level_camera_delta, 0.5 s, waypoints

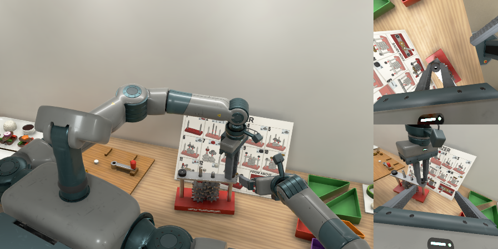R 270 941 1074, -14 54 83, 99 0 17, 128. L 182 1008 1173, 0 100 0, -52 0 -85, 28. Base. Camera 1169, 1 57 82, 100 -2 0

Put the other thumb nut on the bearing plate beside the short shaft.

R500500500 L501504501500500500472 B500500500
